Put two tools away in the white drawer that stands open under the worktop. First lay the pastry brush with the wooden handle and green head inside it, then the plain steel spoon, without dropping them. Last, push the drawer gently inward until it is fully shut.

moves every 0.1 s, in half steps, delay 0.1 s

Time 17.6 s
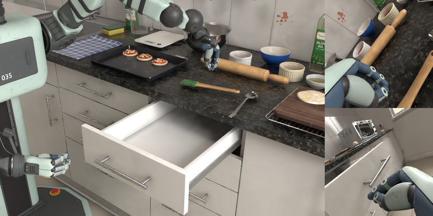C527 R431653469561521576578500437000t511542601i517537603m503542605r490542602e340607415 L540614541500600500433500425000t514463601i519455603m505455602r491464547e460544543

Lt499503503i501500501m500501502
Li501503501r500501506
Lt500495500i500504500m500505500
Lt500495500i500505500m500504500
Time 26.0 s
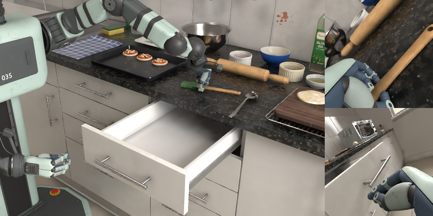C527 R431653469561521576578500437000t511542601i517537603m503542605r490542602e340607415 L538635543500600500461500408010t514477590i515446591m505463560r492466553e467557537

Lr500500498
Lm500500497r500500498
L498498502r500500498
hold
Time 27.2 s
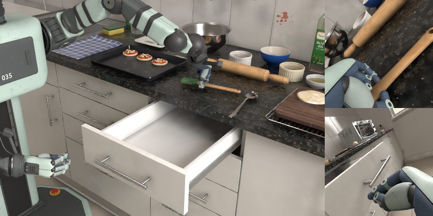C527 R431653469561521576578500437000t511542601i517537603m503542605r490542602e340607415 L538632543500600500461500408010t514476590i515446591m505462554r492465549e466556538

hold
L498498502
hold
hold
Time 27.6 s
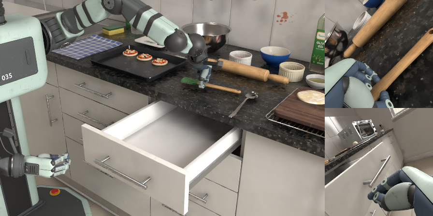C527 R431653469561521576578500437000t511542601i517537603m503542605r490542602e340607415 L538632543500600500461500408010t514476590i515446591m505462554r492465549e466556537

hold
hold
hold
hold
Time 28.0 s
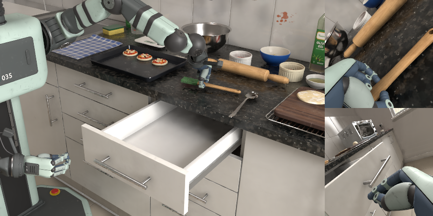C527 R431653469561521576578500437000t511542601i517537603m503542605r490542602e340607415 L538632543500600500461500408010t514476590i515446591m505462554r492465549e466556538

hold
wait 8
L498496502
L496494500
L494488499
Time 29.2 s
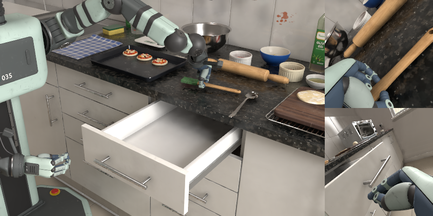C527 R431653469561521576578500437000t511542601i517537603m503542605r490542602e340607415 L538632543500600500461500408010t514476590i515446591m505462554r492465549e466556538

L492486497
L489482493
L485482489500502500500
L481482484500504500500
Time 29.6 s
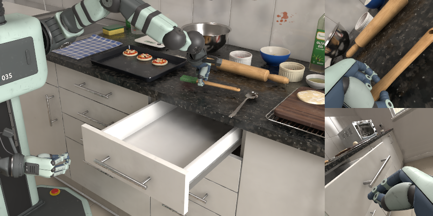C527 R431653469561521576578500437000t511542601i517537603m503542605r490542602e340607415 L536629542500600500461500408010t514476590i515446591m505462554r492465549e464554537

L480486482500506500500
L476488478500506500500
L472490475500506500500
L470492473500506500500
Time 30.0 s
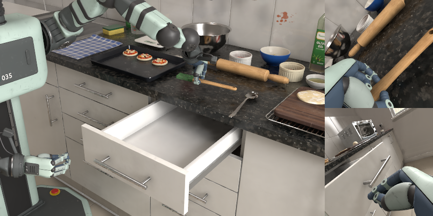C527 R431653469561521576578500437000t511542601i517537603m503542605r490542602e340607415 L532626538500600500458500409010t514476590i515446591m505462554r492465549e461550536

L469494471500508500500
L471494471500508500500
L472494471500508500500
L470494473500506500500
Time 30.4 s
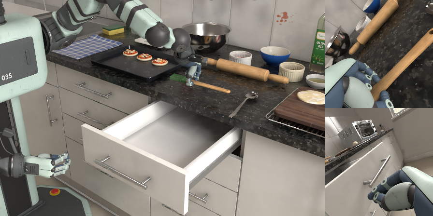C527 R431653469561521576578500437000t511542601i517537603m503542605r490542602e340607415 L526625532500600500453500412010t514476590i515446591m505462554r492465549e457547535

L468496475500506500500
L470496473500506500500
L470498473500508500500
L472498473500508500500
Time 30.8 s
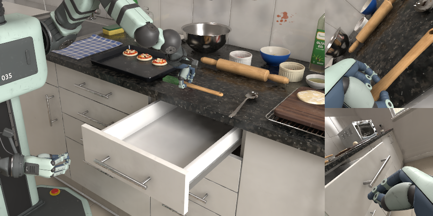C527 R431653469561521576578500437000t511542601i517537603m503542605r490542602e340607415 L520624525500600500449500414010t514476590i515446591m505462554r492465549e453544533

L472500471500506500500
L471502471500506502500
L470504473500508502500
L470504473498508500500
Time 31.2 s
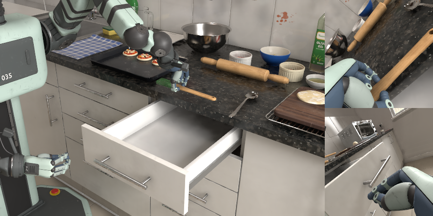C527 R431653469561521576578500437000t511542601i517537603m503542605r490542602e340607415 L514624519500600500444500417010t514476590i515446591m505462554r492465549e450543531

L472506473498506500500
L474512474500506500500
L476518474500506500500
L480526478500506500500
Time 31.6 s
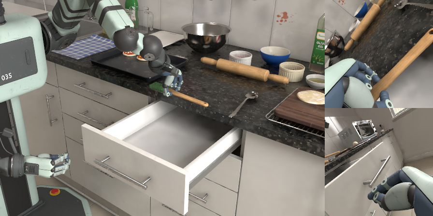C527 R431653469561521576578500437000t511542601i517537603m503542605r490542602e340607415 L508626513500600500440500420010t514476590i515446591m505462554r492465549e447543529

L484530482
L487536489500502500500
L490538495
L496540500
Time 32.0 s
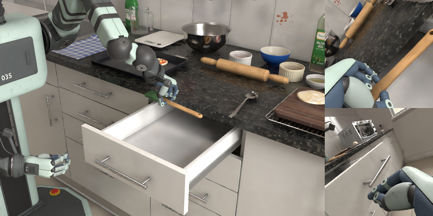C527 R431653469561521576578500437000t511542601i517537603m503542605r490542602e340607415 L505633508500600500438500422010t514476590i515446591m505462554r492465549e447545526

L498540502
L500538502
L500538504
L500538504
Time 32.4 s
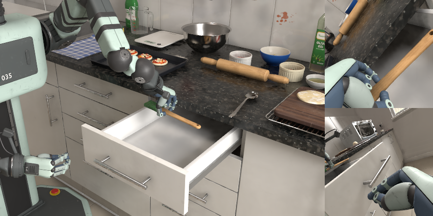C527 R431653469561521576578500437000t511542601i517537603m503542605r490542602e340607415 L504641508500600500438500422010t514476590i515446591m505462554r492465549e450550524

L498538504
L498538504
L500536504
L502532504
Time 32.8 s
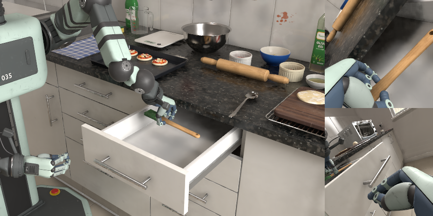C527 R431653469561521576578500437000t511542601i517537603m503542605r490542602e340607415 L504650508500600500438500422010t514476590i515446591m505462554r492465549e453555522

L500530504
L500526504
L500524504
L500520502
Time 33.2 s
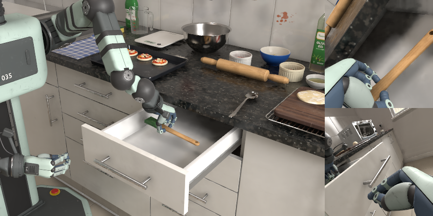C527 R431653469561521576578500437000t511542601i517537603m503542605r490542602e340607415 L504657509500600500438500422010t514476590i515446591m505462554r492465549e455559521

L500518502
L500514500
L500512502
L500508502
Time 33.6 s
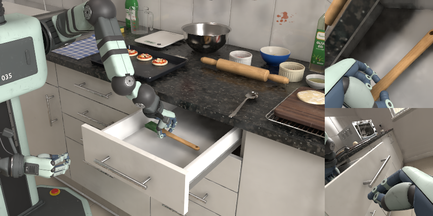C527 R431653469561521576578500437000t511542601i517537603m503542605r490542602e340607415 L505661509500600500438500422010t514476590i515446591m505462554r492465549e456562520

hold
L498500502
hold
hold
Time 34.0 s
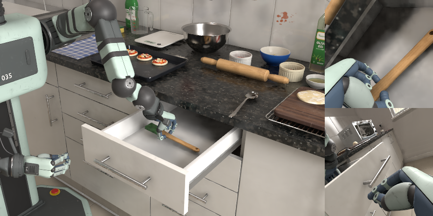C527 R431653469561521576578500437000t511542601i517537603m503542605r490542602e340607415 L505662508500600500438500422010t514476590i515446591m505462554r492465549e456563520

hold
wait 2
L502500504
hold
hold
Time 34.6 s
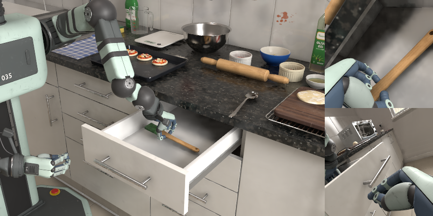C527 R431653469561521576578500437000t511542601i517537603m503542605r490542602e340607415 L505662509500600500438500422010t514476590i515446591m505462554r492465549e456563520

hold
L498500502
L498502502
L500506502
L500506502
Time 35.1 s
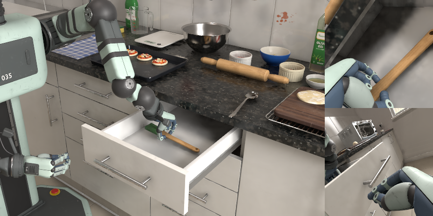C527 R431653469561521576578500437000t511542601i517537603m503542605r490542602e340607415 L505662509500600500438500422010t514476590i515446591m505462554r492465549e456563520

L500506502
L500506502
L500504502
L500504502
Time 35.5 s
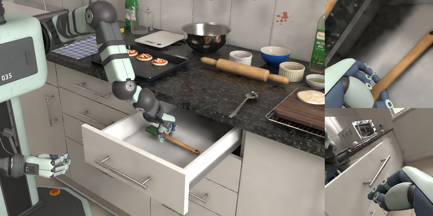C527 R431653469561521576578500437000t511542601i517537603m503542605r490542602e340607415 L505664509500600500438500422010t514476590i515446591m505462554r492465549e456565520

hold
L498502504
L498502504t501498499i501505498r500499499
L498502502
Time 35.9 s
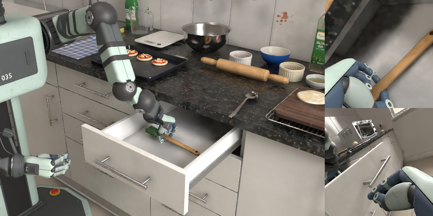C527 R431653469561521576578500437000t511542601i517537603m503542605r490542602e340607415 L505665509500600500438500422010t514476590i515446591m505462554r492465549e457565519

L500502502
L500502502
hold
L500502504
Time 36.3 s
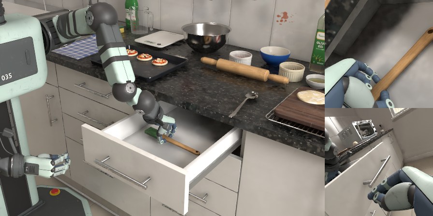C527 R431653469561521576578500437000t511542601i517537603m503542605r490542602e340607415 L505666509500600500438500422010t515477590i515446591m505462554r492464548e457566519

hold
L500502502
L500502502
hold
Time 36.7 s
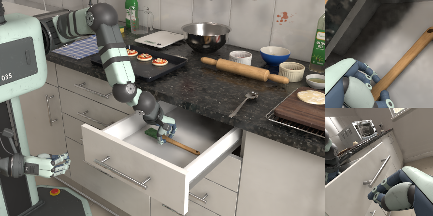C527 R431653469561521576578500437000t511542601i517537603m503542605r490542602e340607415 L505666509500600500438500422010t515477590i515446591m505462554r492464548e457566519

hold
L498500502
L498502502
hold
